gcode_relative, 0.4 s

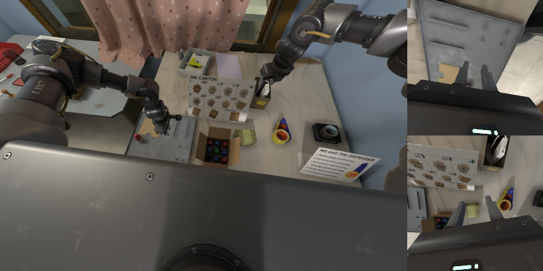R 645 -220 390, 26 0 -97, 31 -95 8, 46. L 415 253 195, 0 0 -100, -100 1 0, 29. Base. Camera 110 8 874, 41 6 -91, 14 -99 0

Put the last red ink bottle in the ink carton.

T2 G91 G1 X-4.8 Y115.5 Z-1.5
